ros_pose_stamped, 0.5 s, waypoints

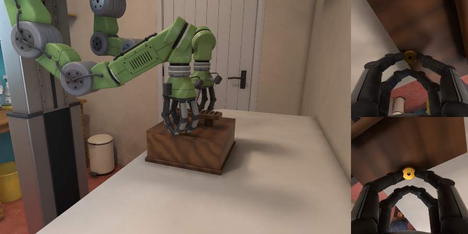R 529 -122 118, 0 0 -100, 90 -43 0, 18, tips 19 -18 146, 18 16 145, -18 5 145, -18 -5 145. L 522 119 117, 0 0 -100, -51 -86 0, 18, tips 18 18 146, 18 -16 146, -18 -5 145, -18 5 145. Base. Camera 763 -740 333, -36 90 -26, 93 37 0
right_pose: {position: {x: 0.5285, y: -0.1219, z: 0.1182}, orientation: {x: 0.844, y: 0.536, z: 0.000, w: 0.000}}
right_gripper: {position: 0.0183}
right_thumb: {thumb_x: 0.0188, thumb_y: -0.0179, thumb_z: 0.1458}
right_index: {index_x: 0.0184, index_y: 0.0164, index_z: 0.1454}
right_middle: {middle_x: -0.0184, middle_y: 0.0049, middle_z: 0.1448}
right_ring: {ring_x: -0.0184, ring_y: -0.0049, ring_z: 0.1449}
left_pose: {position: {x: 0.5221, y: 0.1186, z: 0.1165}, orientation: {x: 0.964, y: -0.266, z: 0.001, w: 0.002}}
left_gripper: {position: 0.0184}
left_thumb: {thumb_x: 0.0185, thumb_y: 0.0180, thumb_z: 0.1458}
left_index: {index_x: 0.0184, index_y: -0.0164, index_z: 0.1456}
left_middle: {middle_x: -0.0184, middle_y: -0.0046, middle_z: 0.1451}
left_ring: {ring_x: -0.0184, ring_y: 0.0052, ring_z: 0.1450}
base: {forward: 0.0000, left: 0.0000, turn_left: 0.000}

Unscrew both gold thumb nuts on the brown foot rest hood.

right_pose: {position: {x: 0.5340, y: -0.1231, z: 0.1193}, orientation: {x: 0.744, y: 0.669, z: -0.001, w: -0.001}}
right_gripper: {position: 0.0035}
right_thumb: {thumb_x: 0.0187, thumb_y: 0.0036, thumb_z: 0.1359}
right_index: {index_x: 0.0184, index_y: -0.0132, index_z: 0.1297}
right_middle: {middle_x: -0.0184, middle_y: -0.0226, middle_z: 0.1267}
right_ring: {ring_x: -0.0184, ring_y: 0.0230, ring_z: 0.1267}
left_pose: {position: {x: 0.5197, y: 0.1122, z: 0.1166}, orientation: {x: 0.995, y: -0.101, z: 0.000, w: 0.002}}
left_gripper: {position: 0.0034}
left_thumb: {thumb_x: 0.0185, thumb_y: -0.0031, thumb_z: 0.1362}
left_index: {index_x: 0.0184, index_y: 0.0134, index_z: 0.1306}
left_middle: {middle_x: -0.0184, middle_y: 0.0237, middle_z: 0.1268}
left_ring: {ring_x: -0.0184, ring_y: -0.0231, ring_z: 0.1267}
base: {forward: -0.0001, left: 0.0000, turn_left: 0.000}
